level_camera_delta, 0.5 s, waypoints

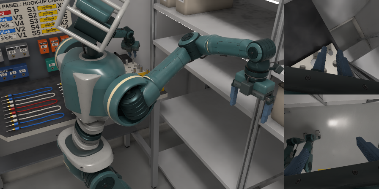R 336 570 796, 0 100 0, 59 0 -81, 110. L -69 860 1831, 12 91 41, 96 0 -28, 23. Base. Camera 936, 0 54 84, 100 1 0

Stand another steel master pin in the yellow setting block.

R500500500 L501530500500500500500 B500500500
